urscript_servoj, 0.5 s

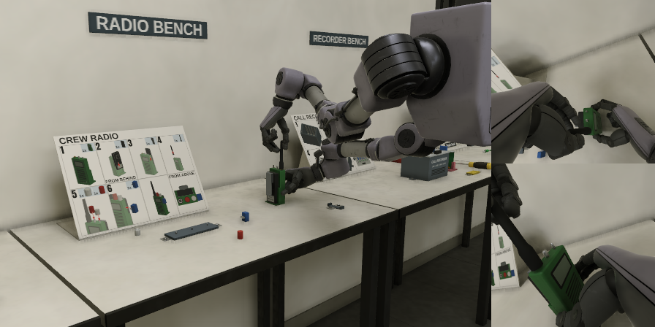R joints 48 -15 35 54 -47 -6, 678 104 844, -14 85 -50, 99 17 1, 54, tips 15 13 124, 24 82 126, 5 82 125, -12 43 55, -28 40 51. L joints 58 -20 54 -25 -103 48, 659 104 994, -26 -22 -94, -72 -60 34, 13, tips 15 -33 124, 22 -61 125, 5 -61 125, -11 -40 65, -27 -38 58. Torso joints 421. Base. Camera -640 875 1229, 88 -43 -19, -44 -90 -1
servoj([0.8425, -0.2699, 0.6032, 0.9344, -0.8243, -0.1027]) # right
rq_move(112) # right
set_thumb([0.015, 0.013, 0.124]) # right
set_index([0.024, 0.082, 0.126]) # right
set_middle([0.005, 0.082, 0.125]) # right
set_ring([-0.012, 0.043, 0.055]) # right
set_little([-0.028, 0.040, 0.051]) # right
servoj([1.0205, -0.3496, 0.9509, -0.4351, -1.7998, 0.8431]) # left
rq_move(220) # left
set_thumb([0.015, -0.033, 0.124]) # left
set_index([0.022, -0.061, 0.125]) # left
set_middle([0.005, -0.061, 0.125]) # left
set_ring([-0.011, -0.040, 0.065]) # left
set_little([-0.027, -0.038, 0.058]) # left
set_torso([0.421])
set_base([0.000, 0.000, 0.0000])

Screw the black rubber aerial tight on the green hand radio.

servoj([0.8374, -0.2706, 0.6099, 0.9314, -0.8262, -0.1007]) # right
rq_move(152) # right
set_thumb([0.017, 0.047, 0.116]) # right
set_index([0.026, 0.066, 0.124]) # right
set_middle([0.003, 0.064, 0.120]) # right
servoj([1.1370, -0.3600, 0.7024, -0.4608, -1.9687, 1.8447]) # left
rq_move(217) # left
set_thumb([0.015, -0.032, 0.124]) # left
set_index([0.021, -0.062, 0.125]) # left
set_ring([-0.011, -0.040, 0.066]) # left
set_little([-0.027, -0.038, 0.059]) # left
set_base([0.000, 0.000, -0.0001])
